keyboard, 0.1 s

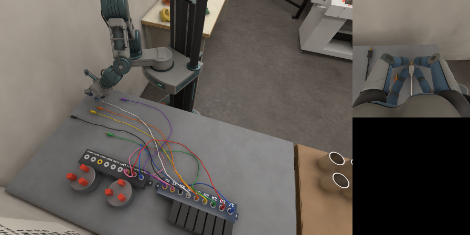R -442 743 657, -63 74 24, 74 47 47, 26, tips 0 -22 158, 23 0 157, 0 22 158, -23 0 157. Base. Camera 806, 2 83 56, 100 -2 0

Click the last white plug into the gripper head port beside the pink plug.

> f9
